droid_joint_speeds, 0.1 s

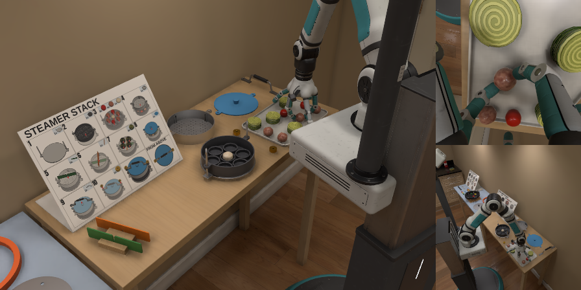R joints 17 34 122 0 24 8, 473 -122 908, 0 0 -100, 91 -42 0, 158, tips 0 -119 127, 21 -6 147, 67 93 131, -68 93 131, -21 -6 147. Torso joints 774. Base. Camera -522 874 1763, 68 -44 -58, -55 -83 -2

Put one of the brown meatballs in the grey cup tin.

[-0.07, -0.23, 0.10, 0.00, 0.13, 0.08, 0.00, 0.000, 0.000, 0.000, 0.000, 0.000, 0.000, 0.000, 0.000, 0.000, 0.000, 0.000, 0.000, 0.000, 0.000, 0.000, 0.001, 0.000, 0.000, 0.00]
